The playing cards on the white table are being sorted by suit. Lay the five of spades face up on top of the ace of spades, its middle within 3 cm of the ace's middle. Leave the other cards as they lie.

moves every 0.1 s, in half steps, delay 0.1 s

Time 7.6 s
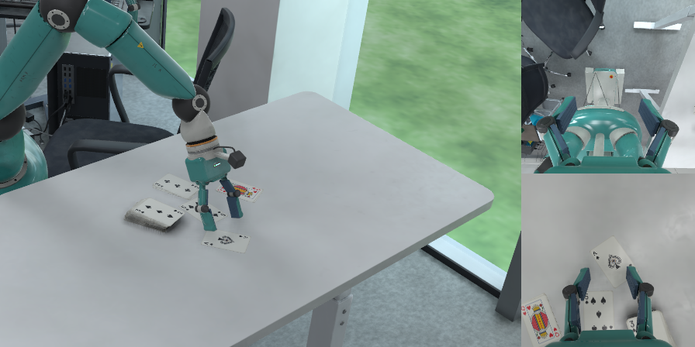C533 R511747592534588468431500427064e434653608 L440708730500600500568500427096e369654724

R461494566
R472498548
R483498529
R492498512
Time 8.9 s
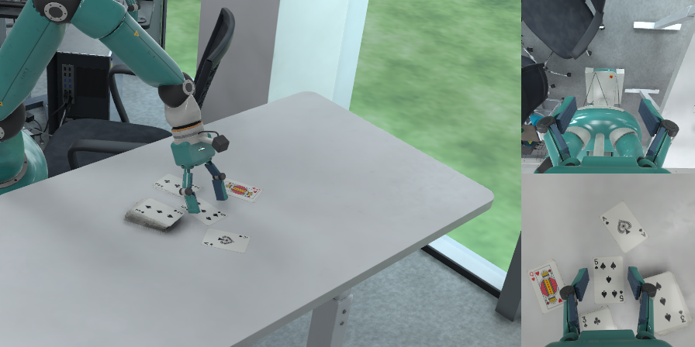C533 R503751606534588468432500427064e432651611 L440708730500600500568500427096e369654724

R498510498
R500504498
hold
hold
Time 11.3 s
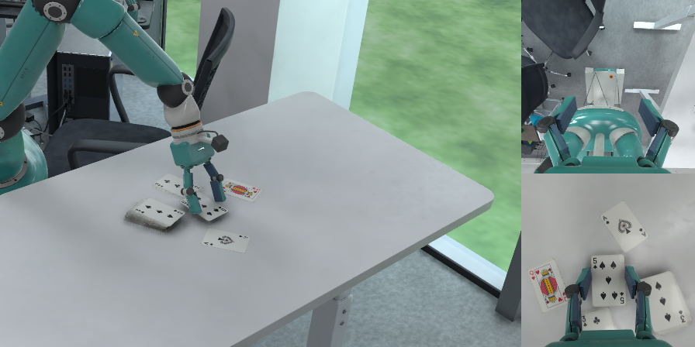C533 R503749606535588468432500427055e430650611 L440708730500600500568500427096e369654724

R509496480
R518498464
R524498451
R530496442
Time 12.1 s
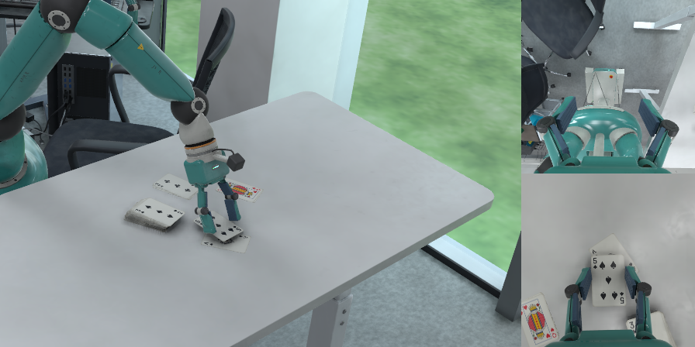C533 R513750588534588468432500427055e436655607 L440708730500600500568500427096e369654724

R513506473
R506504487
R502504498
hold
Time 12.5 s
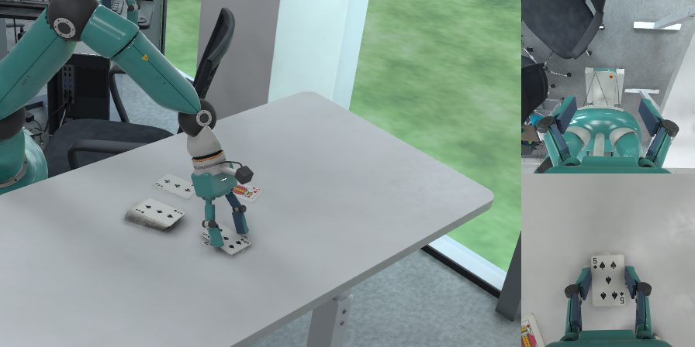C533 R515751583534588468432500427055e438656606 L440708729500600500568500427096e369654724

R498498500
hold
hold
R500496500500502500513
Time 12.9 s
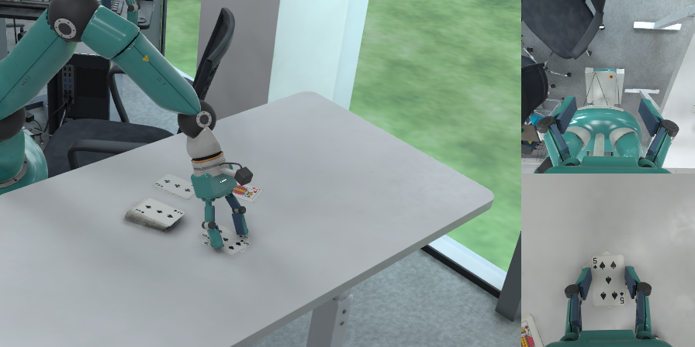C533 R515752583535588468432500427055e438656606 L440708730500600500568500427096e369654724

hold
hold
hold
hold
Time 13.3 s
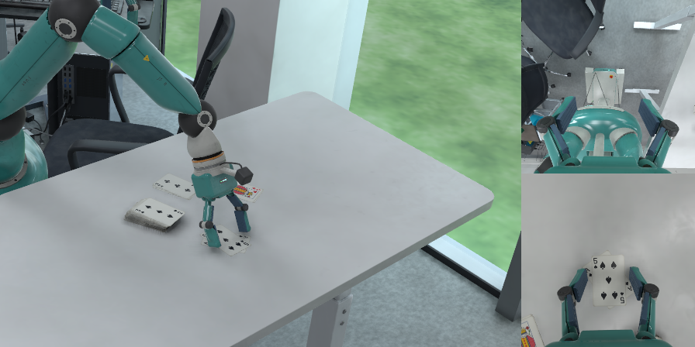C533 R515752583534588468431500427068e438656606 L440708730500600500568500427096e369654724

R500488498
R500474498
R498448500
R498428500
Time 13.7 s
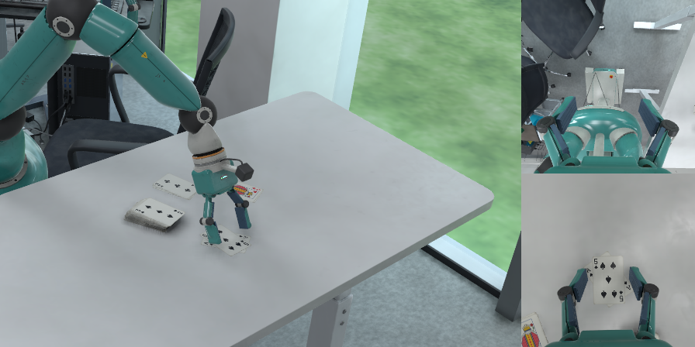C533 R515747583534588468431500427068e436655606 L440708729500600500568500427096e369654724

R500416498
R500420498
R500440500
R500464500
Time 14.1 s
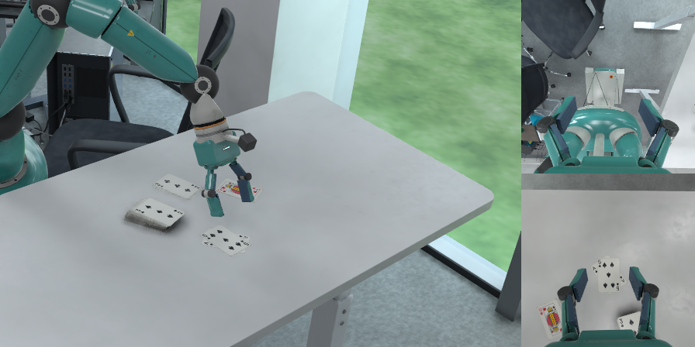C533 R515731583534588468431500427068e429651607 L440708730500600500568500427096e369654724

R500482498
hold
hold
hold
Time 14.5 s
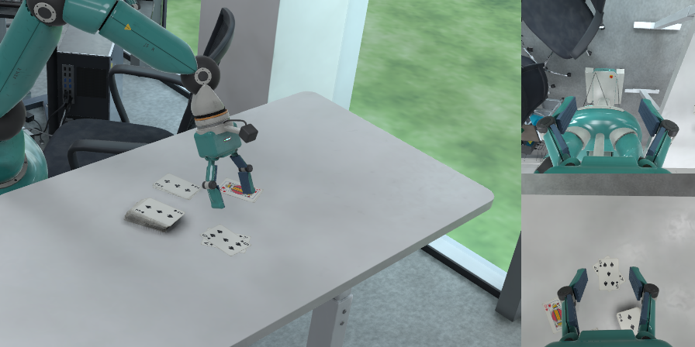C533 R515729583534588468431500427068e429650607 L440708730500600500568500427096e369654724

hold
hold
hold
hold
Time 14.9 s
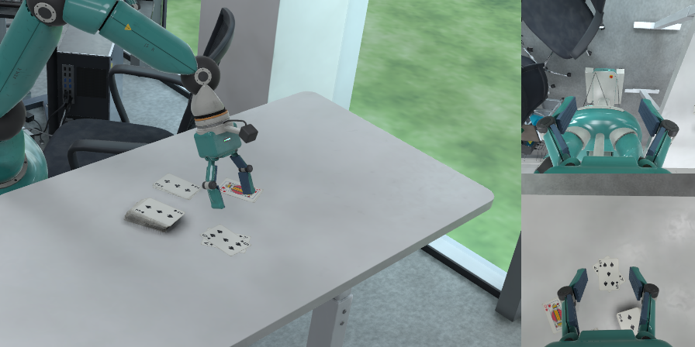C533 R515729583534588468431500427068e429650607 L440708730500600500568500427096e369654724

hold
hold
hold
hold
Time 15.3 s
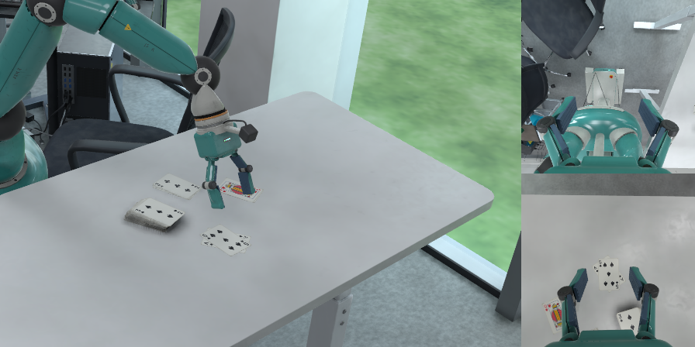C533 R515729583534588468431500427068e429650607 L440708730500600500568500427096e369654724

done
